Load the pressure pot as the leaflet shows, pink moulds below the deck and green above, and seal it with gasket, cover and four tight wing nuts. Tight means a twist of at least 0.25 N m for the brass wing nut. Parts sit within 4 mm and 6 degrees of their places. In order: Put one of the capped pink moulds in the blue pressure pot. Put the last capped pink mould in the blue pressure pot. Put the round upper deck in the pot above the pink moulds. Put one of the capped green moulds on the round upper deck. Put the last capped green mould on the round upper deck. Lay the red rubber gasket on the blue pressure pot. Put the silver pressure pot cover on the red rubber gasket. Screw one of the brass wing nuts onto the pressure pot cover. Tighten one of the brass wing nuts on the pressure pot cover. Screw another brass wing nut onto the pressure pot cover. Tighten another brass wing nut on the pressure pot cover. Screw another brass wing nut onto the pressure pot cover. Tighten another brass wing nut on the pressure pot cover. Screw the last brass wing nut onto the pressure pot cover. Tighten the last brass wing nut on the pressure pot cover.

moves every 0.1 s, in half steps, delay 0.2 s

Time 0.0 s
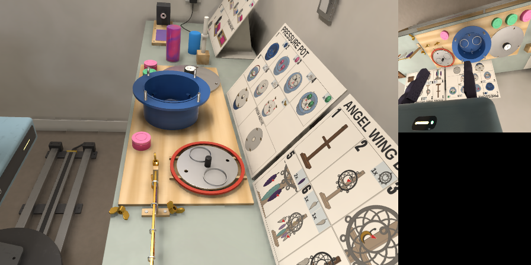C537 R463546445500600500492500600072e399499393

hold
B500504500
B500515500
B500529500
B500542500
B500551500
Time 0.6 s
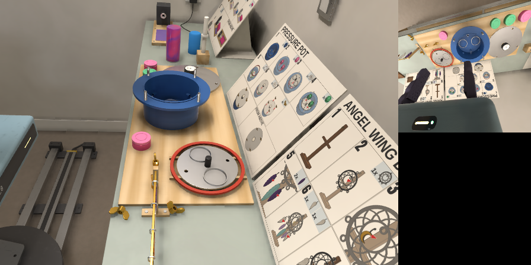C537 R462546448500600501492499600072e399499396

B500556500
B500558500
B500553500
B500545499
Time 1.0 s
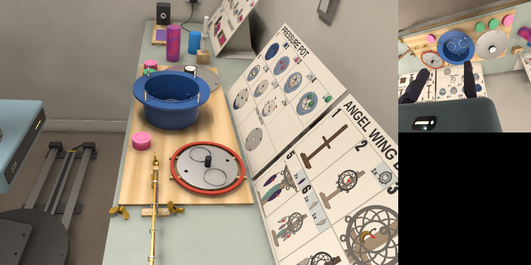C537 R461546471500600500492500600072e397499417

B500534499
B500521500
hold
hold
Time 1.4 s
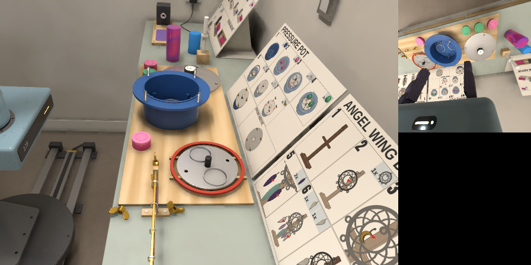C537 R459546488500600500492500600072e396499437

hold
hold
hold
hold
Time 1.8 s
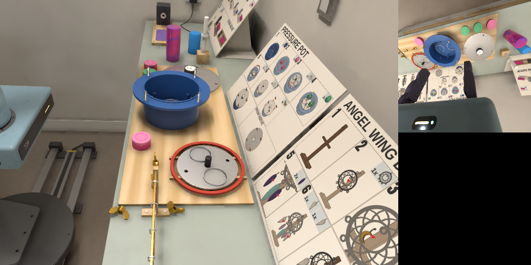C537 R459546489500600500492500600072e396499438

R502508504500502502500
R503518508500506502500
R504532517500510504500
R505544523501514508500
R510560531501520510500
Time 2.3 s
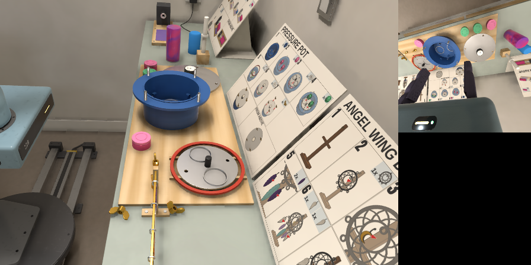C537 R459549491499600500495500600072e397499439

R512568538501524512500
R509574541500526514500
R511578542503526512500
R513576544505526513500
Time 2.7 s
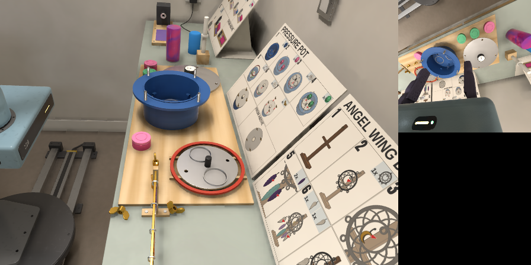C537 R461562498491600501511500599072e404503443

R513578544505528513500
R511580544505528513500
R509580543505526513500
R511580546505526513500
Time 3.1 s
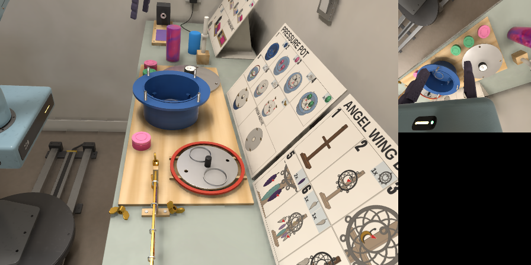C537 R464579508482598506531499595072e415510449

R515580544507528511500
R513582546509528511500
R513582544509526511500
R513578544509526511500e544550517
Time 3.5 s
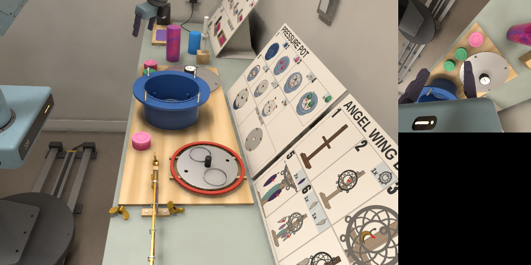C537 R466597517475596515550500587072e424519455

R513570542507526509500e541548515
R512560536507522507500e530542516
R509550531507516505500
R506534521506512505500
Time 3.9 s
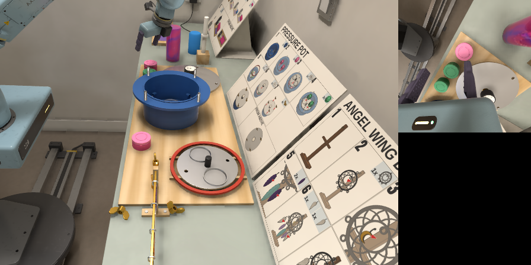C537 R469613527471593525566500575072e433529460

R505520513504508502500
R503508506
hold
R500500500
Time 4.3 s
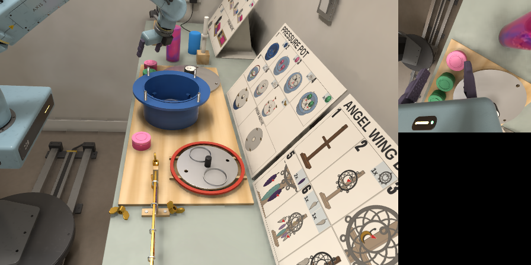C537 R470620531471591530572500570072e437535462

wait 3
R500504500500500500490
R500508500
R500514500
R500518500
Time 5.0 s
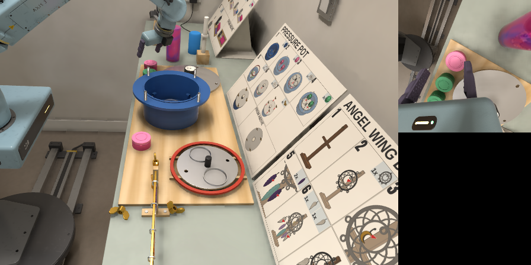C537 R470620531471591531571499570071e437536462

R500524500
R500528500
R500530500
R502530500
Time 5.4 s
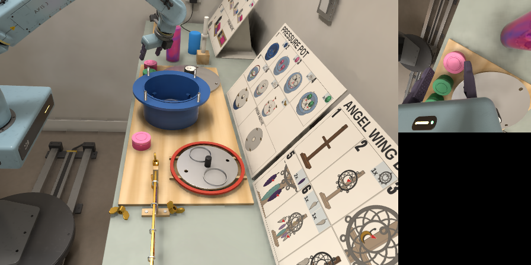C537 R470624531471591531571499570062e438537463

R502526500
R500522500
R500516498
R500510498
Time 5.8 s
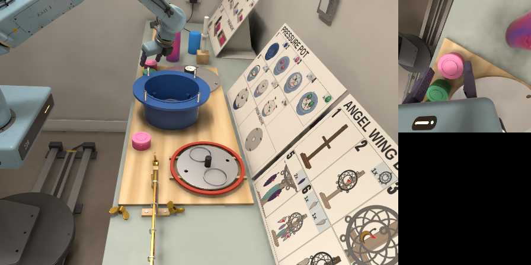C537 R470630531471591531571499570062e440541464

hold
hold
hold
R500500500500500500460
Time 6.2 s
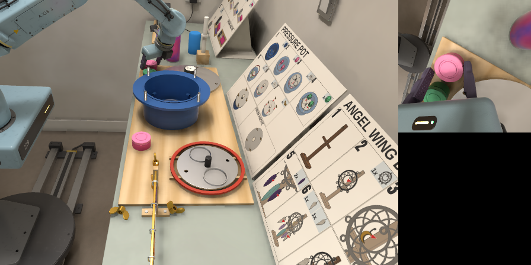C537 R470633531471591531571499570062e441542464

R500500500500500500460
R500500500500500500460
R500500500500500500460
R500500500500500500490
R500500500500500500490
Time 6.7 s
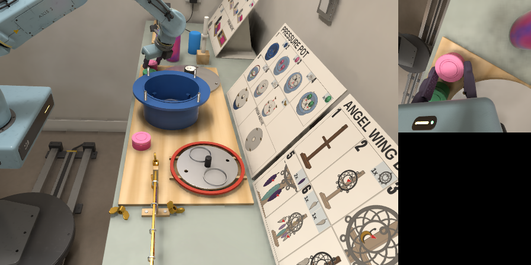C537 R470633531471591530571499570049e441542464

R500500500500500500490
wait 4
R500494500
R500484500
R500472500
R500460500
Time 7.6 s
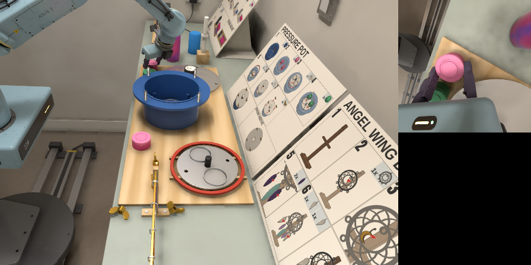C537 R470633531471591530571499570048e440542464

R502450496
R503442490500502500500
R506442479500506500500
R512446467500510500500
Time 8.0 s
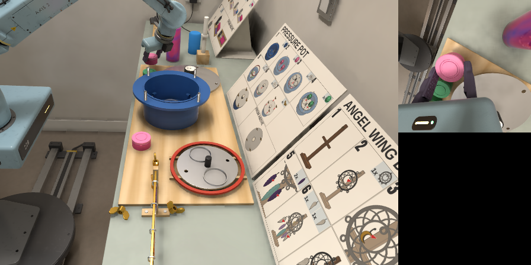C537 R470624531471591530571499570048e438537463

R518452450500516502500
R523456436500520502500
R525458426500522500500e486462444
R525460424500524500500
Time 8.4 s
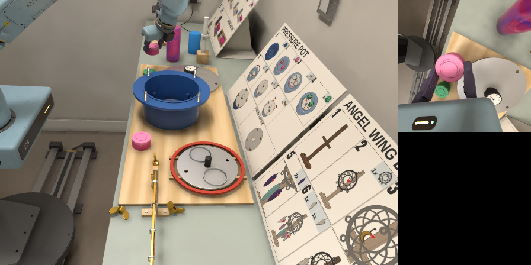C537 R473613524473591533577499564048e434529457

R527462421500524500500
R531462419500524500500
R531464421500524500500
R529468419500524500500
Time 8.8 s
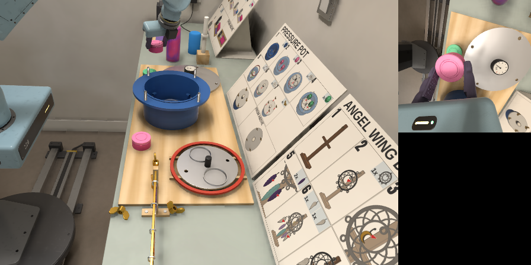C537 R479604507480591537587499550048e430521445

R527474419500524500500
R527484421500522500500
R529492423500522502500
R531498423500522502500
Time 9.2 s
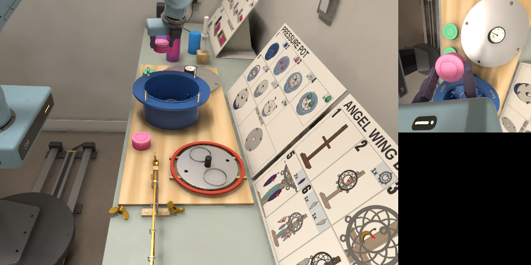C537 R485597492486591540594499535048e426516436

R529502425500520500500
R524508428500518500500
R521518442500514500500
R517528456498512500500
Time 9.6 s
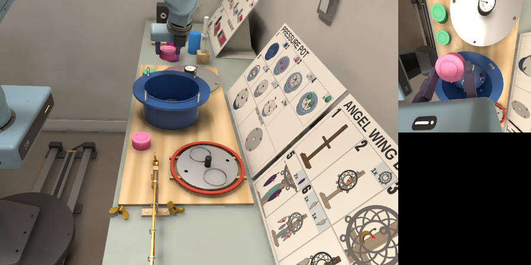C537 R491596475492591542598500519048e426515429

R511538473498508500500
R504548486500504500500e518518484
R501554494
R500552498
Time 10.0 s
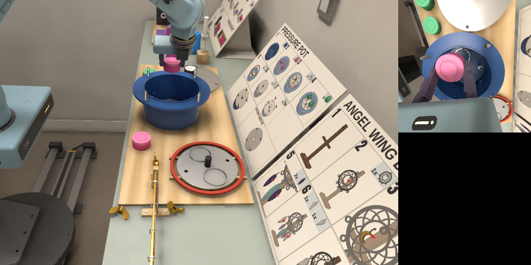C537 R496602463497591542600500509048e428517425

R500548500
R500538498
R500526498
R500516500
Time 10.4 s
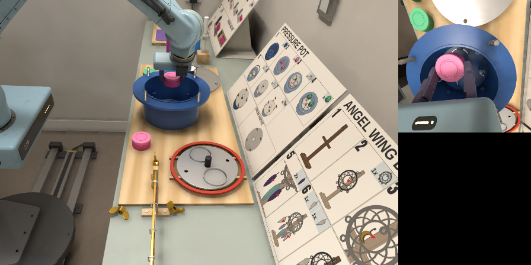C537 R496612462497591542600500508048e432521423

hold
hold
hold
R500502500
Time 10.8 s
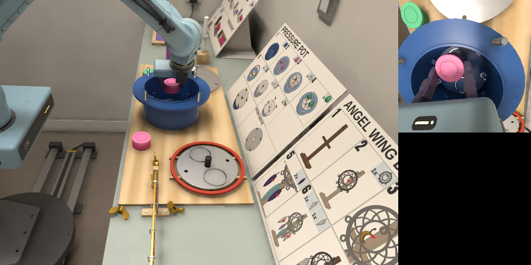C537 R496617462497591542600500508048e434523423

R498506498
R498512498
R500518500
R500524500
R498526500
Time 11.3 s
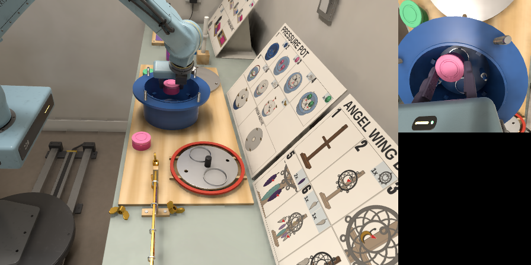C537 R496619462497591542600500508048e435523423

R498528498
R498528498
R498526500
R498522502
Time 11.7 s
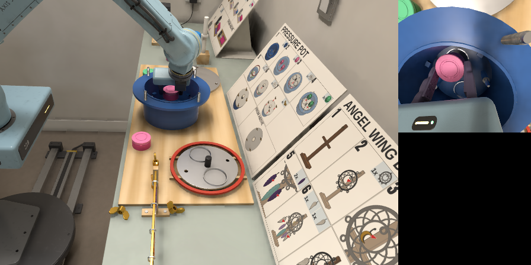C537 R496624462497591542600500508048e437526423

R500518500
R502516498
R502510498
R500508500
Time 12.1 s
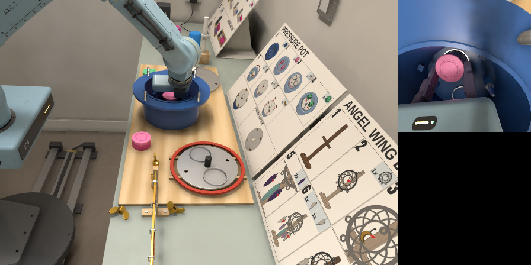C537 R495629462497591542600500508048e439528423

R500506500
R500508500
hold
hold
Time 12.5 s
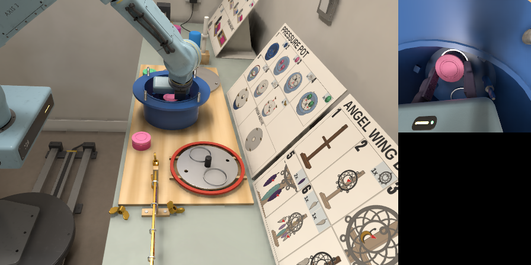C537 R496631462497591542600500508048e440529423

R500504500500500500515
R500504500500500500507
hold
hold
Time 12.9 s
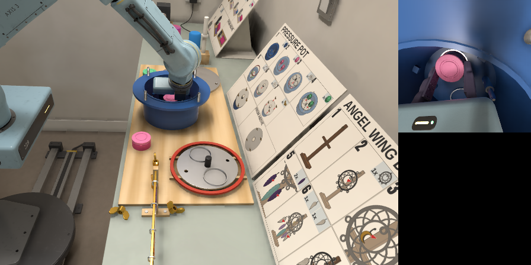C537 R496631462497591542600500508050e440530422

hold
hold
R500498500
R500492500
R502480500
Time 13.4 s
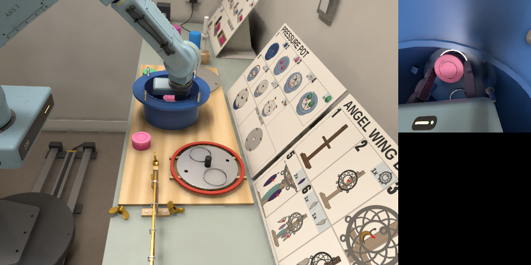C537 R496631462497591542600500508056e440530422

R502466500
R502450502
R504436502
R502426500
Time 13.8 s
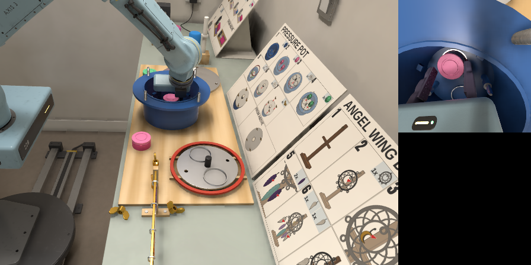C537 R496627462497591542600500508056e439528423

R498422496
R493426487
R491436475
R485446458
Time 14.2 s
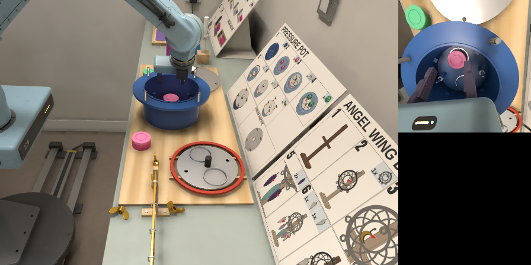C537 R496612462497591542600500508056e432521424

R478454443
R472464426e462474461
R468474414
R468484410
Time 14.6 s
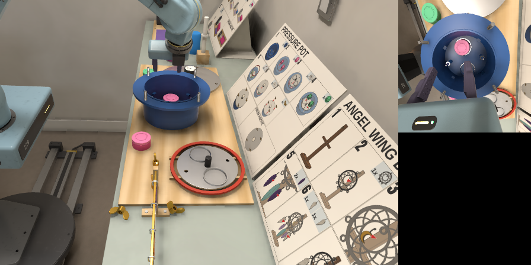C537 R493600453497591542600500508056e424514421

R470494408
R472506410
R474516412
R479528423
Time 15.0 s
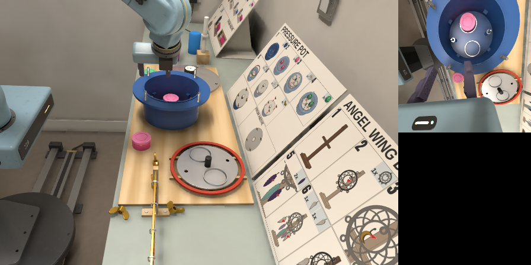C537 R487596434497591542600499508056e417510412

R483540438
R487552454
R491558469
R498564486
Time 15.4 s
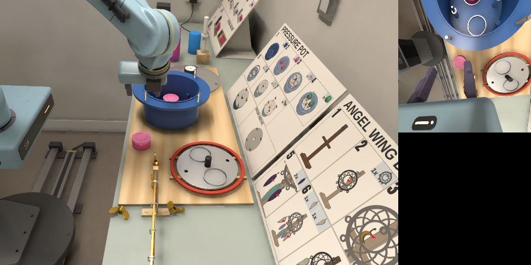C537 R482601417497591542600500508056e416511404

R501568494
R500558500
R500544502e518520484
R498530502
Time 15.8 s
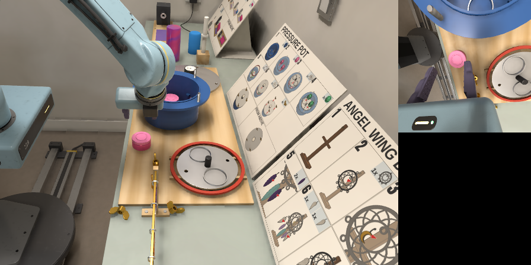C537 R481615412497591542600500508056e421516400

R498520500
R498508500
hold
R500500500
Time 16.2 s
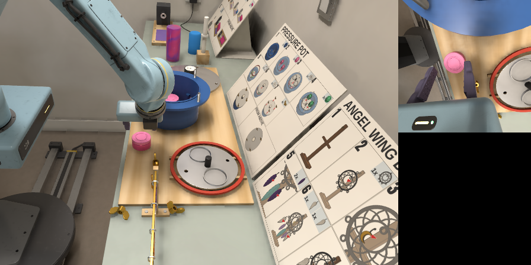C537 R481622413497591542600500508056e424519398

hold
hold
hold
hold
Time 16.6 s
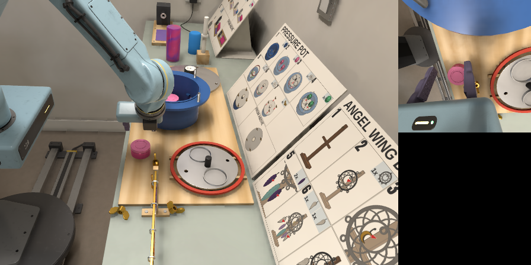C537 R481623413497591542600500508056e424519398

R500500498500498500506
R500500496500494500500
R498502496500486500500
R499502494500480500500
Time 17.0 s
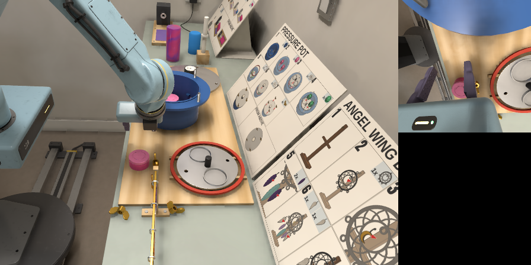C537 R481623413497591542600500509058e424519398

R497502492500476500500
R495502491500470500500
R495502491500468500500
R497502490500468500500
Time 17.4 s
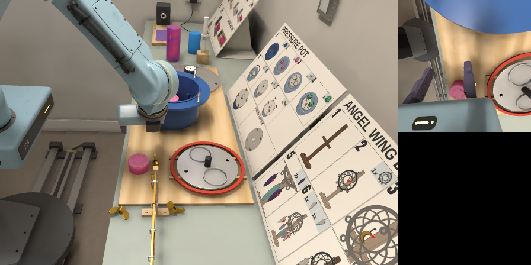C537 R480623411491591541597500522062e426521396

R495502489500466500500
R495504489500466500500
R497504492500466500500
R497504490500466500500
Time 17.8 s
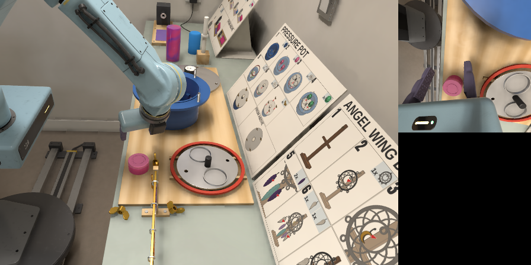C537 R479624409481591538589499546062e428524395

R495504489500466500500
R495502489500468500500
R497502490500466500500
R497502490500466500500
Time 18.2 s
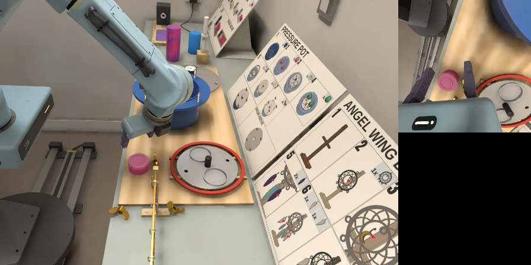C537 R478624407472591532574499567062e430526395

R497502490498466500500
R497502490498468500500
R497502490500468500500
R497502488500468500500
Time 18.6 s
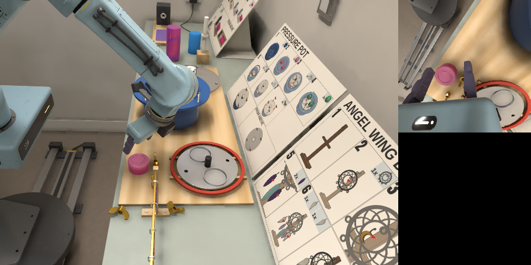C537 R478625404466591525558499582062e432528395

R497502492500474500500
R499502494500478500500
R498500496500484500500
R498500496500490500500
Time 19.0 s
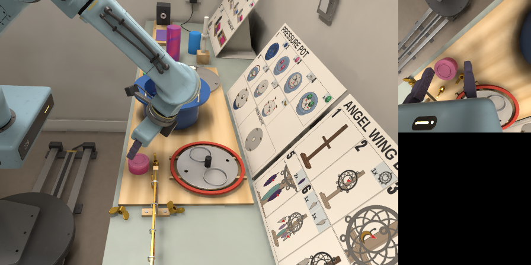C537 R477625402461591515534499594062e433529396

hold
hold
hold
hold
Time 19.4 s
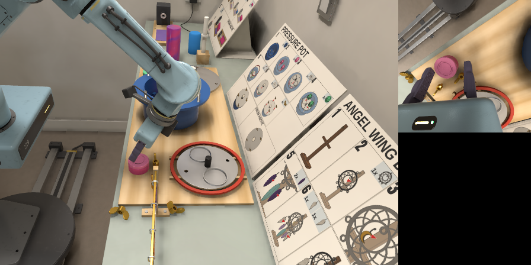C537 R477625401460591512526499596062e433529396

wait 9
R500500498500496500500
R499502494500492500500
R497504488500488500500
R496506481500482500500e501506490
R496510481500482500500e501506490
